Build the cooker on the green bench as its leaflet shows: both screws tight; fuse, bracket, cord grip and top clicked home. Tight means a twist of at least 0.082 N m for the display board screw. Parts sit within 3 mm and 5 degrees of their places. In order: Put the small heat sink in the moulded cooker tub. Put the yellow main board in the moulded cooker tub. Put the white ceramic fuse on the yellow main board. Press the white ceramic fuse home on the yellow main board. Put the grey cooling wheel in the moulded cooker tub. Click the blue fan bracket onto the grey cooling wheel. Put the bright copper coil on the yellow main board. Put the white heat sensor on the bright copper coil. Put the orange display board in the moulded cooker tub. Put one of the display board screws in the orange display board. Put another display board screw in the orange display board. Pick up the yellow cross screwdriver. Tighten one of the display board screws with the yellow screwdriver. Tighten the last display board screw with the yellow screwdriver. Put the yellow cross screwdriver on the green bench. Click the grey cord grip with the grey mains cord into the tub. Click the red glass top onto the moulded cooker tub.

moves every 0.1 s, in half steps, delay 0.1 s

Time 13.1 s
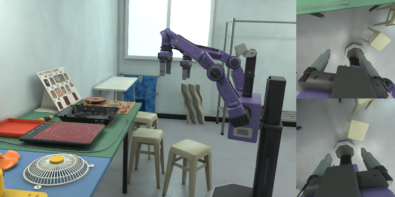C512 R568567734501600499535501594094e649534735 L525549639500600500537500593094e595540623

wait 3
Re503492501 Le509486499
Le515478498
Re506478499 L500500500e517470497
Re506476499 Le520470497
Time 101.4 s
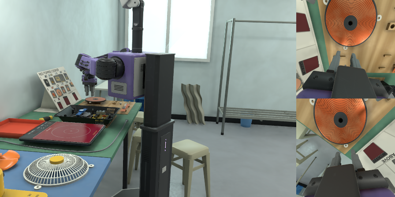C512 R382607778500600502433501426034e458530750 L394607739500600500596500473034e404536656

hold
R501518497 L500518496
R495538496 L496538493500498500500
R495544496 L493544493
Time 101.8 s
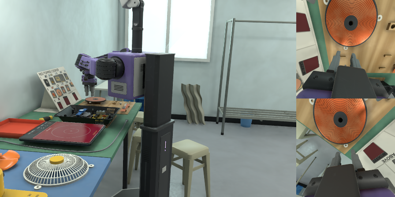C512 R382608778500600501433501426034e458531750 L394607739500600500596500473034e404537656

R496534498 L495534496
R501518497 L498518497
hold
L499500498501498502500
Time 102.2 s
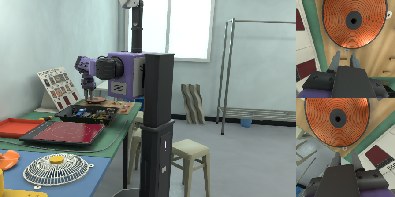C512 R381614777500600501433501426034e456535749 L392614738500600499596500474034e404540656

hold
R498500501
hold
hold
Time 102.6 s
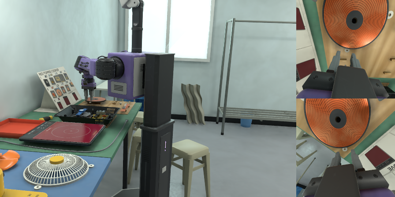C512 R381615777500600501433501426034e456535749 L392614738499600500597501475034e404539656

R502510499498500501496 L506510501500502500496
R503520498 L508520505
R504526500 L508528505
R504524500 L504526502
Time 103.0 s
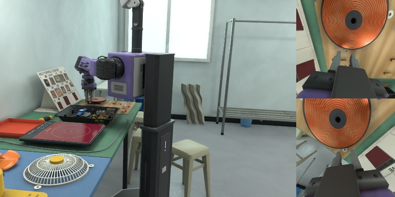C512 R381616777500600501433500426030e456536749 L393616738499600500596501474030e404540656

R502520499 L502520499
R501514497 L499514498
R499506498
hold
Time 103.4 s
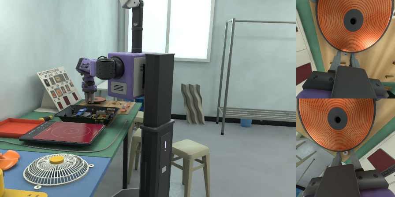C512 R382620777500600501433500426030e456538748 L393620738499600500597501474030e406543657

hold
R500500500500500500470 L500500500500502500470
hold
hold
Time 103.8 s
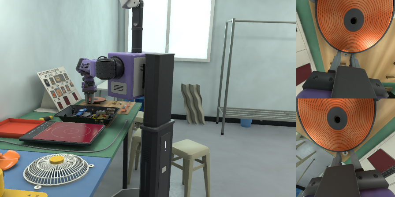C512 R382620777500600501433500426025e456538748 L393620738499600500596501473030e406543657

hold
hold
hold
hold
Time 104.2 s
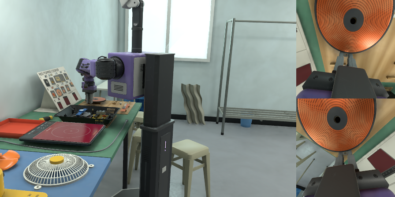C512 R382620777500600501433500426016e456538748 L393620738499600500596501473016e406543657

hold
R502476499 L500476500
R503452498 L499450498
R509430495500504500500 L499430494502504499500
R518426491502510499500 L500426486501512497500e470460478
R532440483502522499500 L500440477501522497500
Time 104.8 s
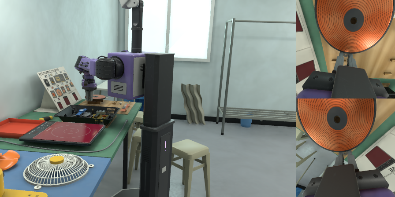C512 R382615777499600501432500427016e458533750 L393615738499600500596501473016e404538656

R546460476499530498500 L499460468499532498500
R557482470498538497500 L500480462499540498500
R563492466498540497500 L500490462499544498500
R566496462498540497500 L502496466499544498500
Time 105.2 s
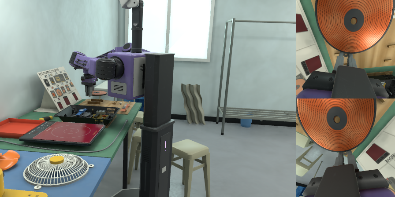C512 R389606773499600502419500441016e465519754 L393606733500600500590500456016e397533650

R565498457498540497500e545450512 L503498467499544498500
R564498456498540497500 L506498468499544498500e475502471
R565500453498540497500 L507500470499544498500e477506474
R567500452498542497500 L509500473499544498500e481506477
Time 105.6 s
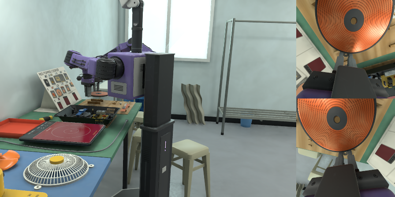C512 R401606766501600501406501465016e473509756 L394605727501600500575499433016e391531644

R568500451496542498500 L512500474499544498500e483506476
R566498450496538498500 L513500475499542498500
R560498453498534497500 L515500479501538497500
R550498460499528498500 L513500483500532500500
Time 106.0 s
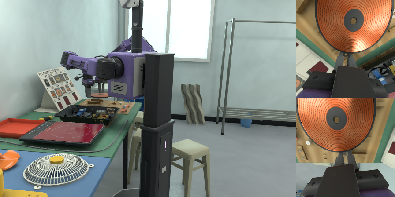C512 R411606759501600500401501488016e480500755 L395606722501600499557498418016e388532639

R538498467499522498500 L510500486500526500500
R526498477499514498500 L506498491500518500500
R517498485
R507498493499502498500 L502500499500506500500
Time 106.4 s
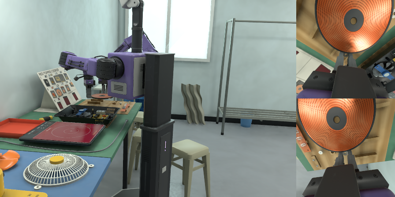C512 R420606752502600500400502508016e483495752 L397606719502600499539498408016e386532637

hold
hold
L502498499
hold
hold
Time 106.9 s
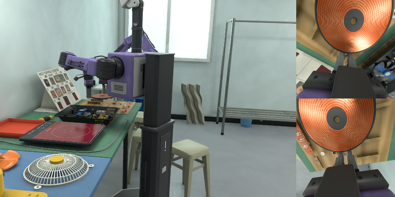C512 R421606751503600500400503509016e483494752 L398606718502600499538498407016e386533637

B492500500
B477500499
B462500496
B451501492
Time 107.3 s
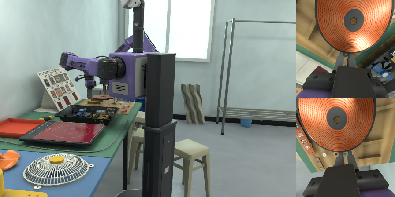C512 R423607749503600499400503509016e486494749 L400607716502600498538498408016e390532634

B445501492
B443501494
B447501496
R496502500 B457501497
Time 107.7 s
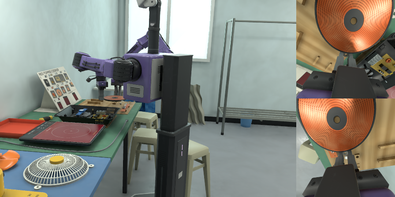C512 R446605737502600500401502510016e507494738 L422605705501600499537499407016e409532624

B470501499
B485500501
B496500507
B500500519
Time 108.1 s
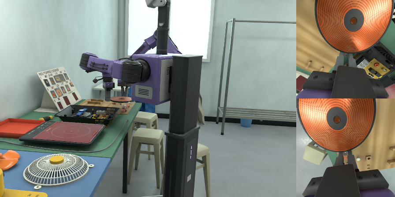C512 R459605730502600500401502511016e519494730 L434605698501600499536499407016e420532617

R493502500 L494502501 B499500533
B498500546
B497500556
L501496494 B497500565
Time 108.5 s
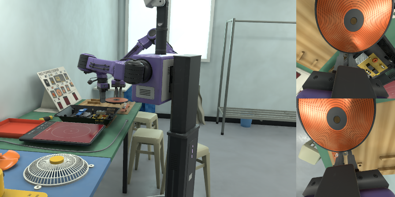C512 R447606722503600500400503501016e510494729 L426606688502600499546498411016e421532608

R499500498 B497500571
B496500575
R499500498 B496500575
R502498496500498500500 B496500573
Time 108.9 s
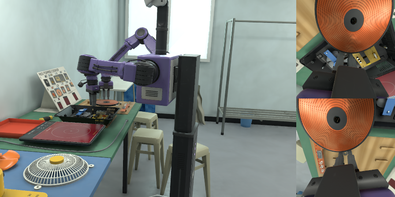C512 R427606702503600500402503479016e489494722 L415606663502600499564498423016e427532585

B497500568
B497500560
R501500502 B497500550
L500498504 B498500538
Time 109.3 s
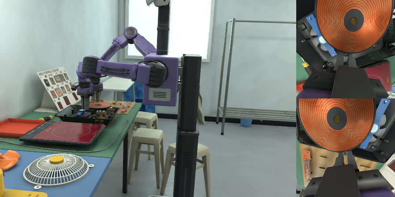C512 R416606681502600501407502462016e470494711 L410606642502600500576498435016e437532564

R502498503 B499500525
B500500511
R502500503 L500500504
hold
